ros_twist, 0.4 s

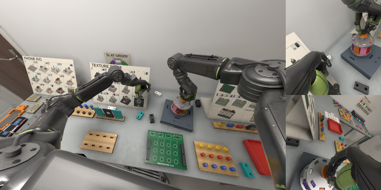R 513 -130 179, -4 0 -100, -41 -91 2, 20, tips 15 28 124, 24 64 125, 6 63 125, -10 43 56, -22 42 51. L 479 103 167, -20 -37 -91, -89 46 1, 30, tips 16 -16 108, 16 -78 108, 6 -43 74, -10 -40 66, -21 -39 60. Base. Camera 99 21 611, 64 16 -75, 25 -97 0

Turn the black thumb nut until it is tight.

right_twist: {linear: {x: 0.000, y: 0.000, z: 0.000}, angular: {x: 0.00, y: 0.00, z: 0.00}}
right_gripper: {position: 0.028}
right_thumb: {thumb_x: -0.008, thumb_y: -0.060, thumb_z: 0.015}
right_index: {index_x: 0.005, index_y: 0.041, index_z: 0.010}
right_middle: {middle_x: 0.000, middle_y: 0.037, middle_z: 0.010}
right_ring: {ring_x: 0.000, ring_y: 0.000, ring_z: 0.000}
right_little: {little_x: 0.000, little_y: 0.000, little_z: 0.000}
left_twist: {linear: {x: 0.000, y: 0.000, z: 0.000}, angular: {x: 0.00, y: 0.00, z: 0.00}}
left_gripper: {position: 0.031}
left_thumb: {thumb_x: 0.000, thumb_y: 0.000, thumb_z: 0.000}
left_index: {index_x: 0.000, index_y: 0.000, index_z: 0.000}
left_middle: {middle_x: 0.000, middle_y: 0.000, middle_z: 0.000}
left_ring: {ring_x: 0.000, ring_y: 0.000, ring_z: 0.000}
left_little: {little_x: 0.000, little_y: 0.000, little_z: 0.000}
cmd_vel: {linear: {x: 0.000, y: 0.000}, angular: {z: 0.000}}
